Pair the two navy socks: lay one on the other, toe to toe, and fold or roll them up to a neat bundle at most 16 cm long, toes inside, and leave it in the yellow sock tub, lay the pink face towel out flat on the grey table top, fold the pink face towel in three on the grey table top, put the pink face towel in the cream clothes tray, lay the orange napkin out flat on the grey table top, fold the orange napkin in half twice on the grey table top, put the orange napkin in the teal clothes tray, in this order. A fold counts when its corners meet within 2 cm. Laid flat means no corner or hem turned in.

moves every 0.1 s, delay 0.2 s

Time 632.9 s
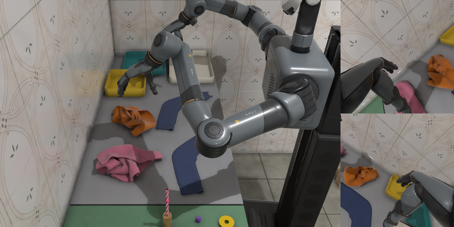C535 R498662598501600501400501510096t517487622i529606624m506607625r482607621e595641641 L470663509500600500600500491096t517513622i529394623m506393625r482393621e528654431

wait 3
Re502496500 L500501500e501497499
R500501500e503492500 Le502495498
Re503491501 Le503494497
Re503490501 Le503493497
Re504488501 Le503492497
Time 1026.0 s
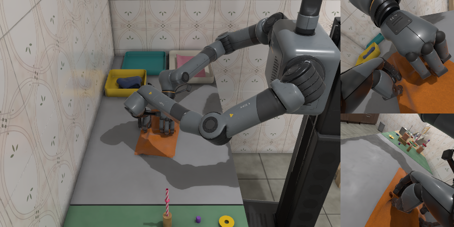C535 R498728535500600500490500400013t518535622i525562623m506566624r486560621e564664616 L472728537500600500490500400013t517467623i525438624m506436624r486440621e535669460

L499505499t500503501i500498501r500498500
Lt500504501r500495500
Li500497501
Lt499504501
R500505501t499497501 Lt499505501i500496501
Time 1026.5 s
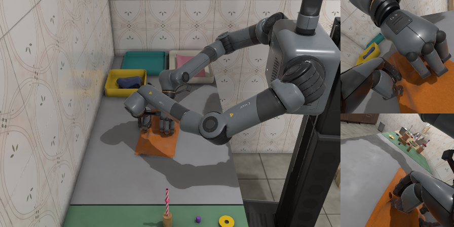C535 R498728535499600500490500401014t517534622i525562624m506566624r486560621e564664616 L472728537500600500490500400014t517468623i525438624m506436624r486436621e535669460

Lt499506501
Li500495501m500499501
Lt500506501
Rt500499500m500499500 Lt500500501i500500501m500502501r500503500
Rt500506498i500497499m500497499 Lt500496499i500501500m500501500r500505500
Rt501513496i499493498m500495499 Lt501486496i499507498m500504498
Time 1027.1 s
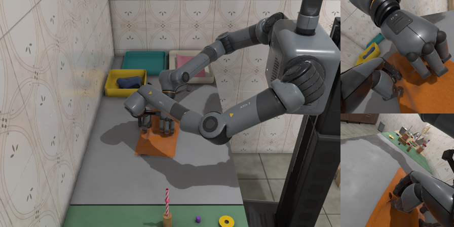C535 R499728535499600500490500401013t517534622i525561624m506565624r486560621e564664616 L472728538500600500490500400017t517470624i525437625m506437625r486437621e535669460

Rt502517494i499490497m500495498 Lt502477492i499512496m500506497r500504500
Rm500496499r500499500 L500505498t502483494i499509497m500505498
Rt501508497r500498500 Lt501492497r500502500
Rt501507498i500495499 Lt501495498i500504499m500502500
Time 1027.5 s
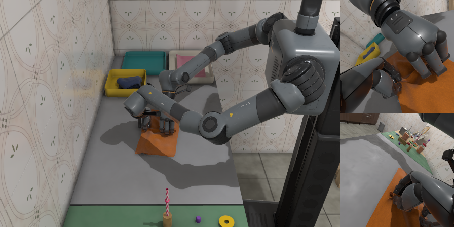C535 R499728535500600500490500400000t518542620i524557623m506561623r486559621e564664616 L472728537500600500490500400000t517457620i524443622m506440623r486442621e535669460

Rt501505499i500496499 Lt501496499i500503500r500501500
Rt500504499r500499500 Lt501498500i500502500r500501500
Rt500502500i500497500m500499500r500498500 Lt501499500m500501500r500501500
Rt500500501i500498500 Lt500500501i500501500r500502500
Rt500502500i500497500 Lt500498500m500501500
Rt501512495i499492497m500495499r500499500 Lt501489496i499506498m500504499
Rt503521490i499487495m500493498r500499500 L500505498t503480491i499512496m500507498
Rm500493498 Lt503480490i499512495
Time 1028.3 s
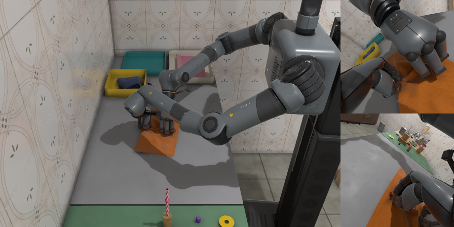C535 R499728535500600500490500401000t517542621i524556624m506560624r487555621e564664616 L472728537500600501490501400000t517458621i524443623m506442623r487445621e535669460

Rt503521490i499486494m500493497r500499500 Li499512495r500501500
Rr500499500 L499506498t503480490i499513495m500507497
Rt503522490m500492497
R499505501r500499500 L500505498r500501500
Lt503479490
Ri499485494
hold
Lm500508497
Rr500499500
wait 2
Li499514495
hold
R499501500500500500500 Lr500501500
L499506498t503478490
R499500500m500492497
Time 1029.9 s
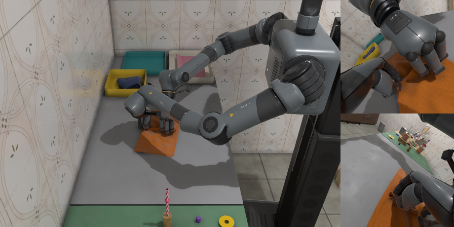C535 R499728535500600500490500400000t517542622i524557624m506559624r487553621e564664616 L472728538500600501490501400000t517458621i524444624m506443624r487446621e535669460

R500500500501500500500
Rt503522489 Lm500508497
Ri499484494 Li499514494
hold
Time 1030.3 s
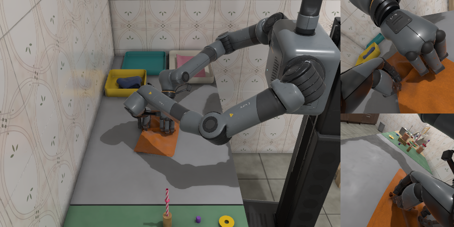C535 R499728535499600501490501400000t517542622i524557624m506559624r487553621e564664616 L472728537500600501490501400000t517457621i524444624m506442624r487447621e535669460

hold
Rt503523489m500492497r500499500
Ri499484493
R498502501
Rt503524489
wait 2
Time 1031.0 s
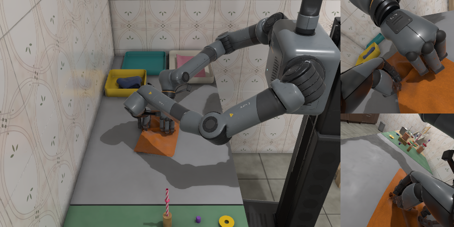C535 R498728535499600501490501400000t517542622i524556624m506558624r487552621e564663616 L472728537500600501490501400000t517457621i524444624m506443624r487447621e535669460

Rt503522490i499485494m500493497
Rt502510495i500494497m500499498r499506501
Rt500491501i501508500m500509500r499513500
Rt500480501i501516500m500513500r499516500
Rt499477502i502517501m500513501
Ri501515501r499509500
Rt500489500i501510500m500503500
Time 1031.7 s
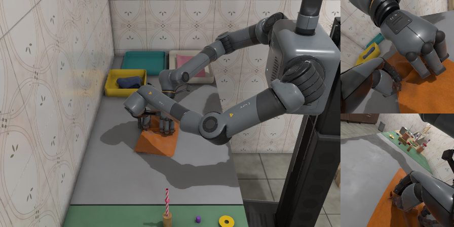C535 R498728535499600501490501400025t517527623i525568624m506570624r486567621e564664616 L472728537500600501490501400000t517457621i524444624m506443624r487447621e535669460

Rt500494500i501507500
hold
Rt500502500r500498500
Rt500509500i500497500m500499500r500497500
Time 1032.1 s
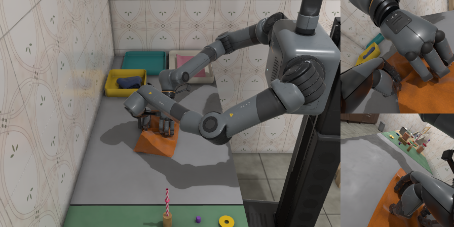C535 R498728535499600501490501400040t517518623i526577624m506573624r485572621e564663616 L472728537500600501490501400000t517457621i524444624m506443624r487447621e535669460

Rt501515498i499493499m500497499
Rt502520496i499490499m500496499
Rt501513497m500496499r500499500
Rt500504499i500497500m500498500r500498500
